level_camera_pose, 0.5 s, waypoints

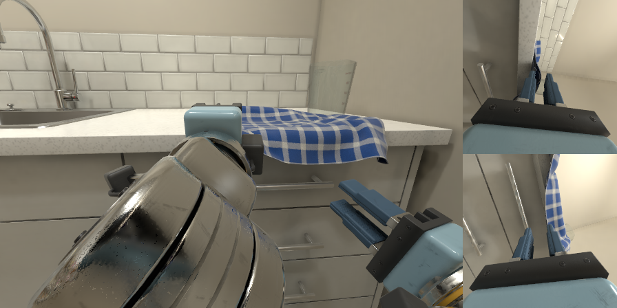R 173 149 265, -33 -24 91, 8 -97 -23, 30. L -7 49 293, 8 -10 99, -1 -99 -10, 21. Camera 975, 0 29 96, 100 0 0
R543537316467476591508403477030 L498512323508490599499401490021

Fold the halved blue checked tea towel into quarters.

L498513321508496600500400496015
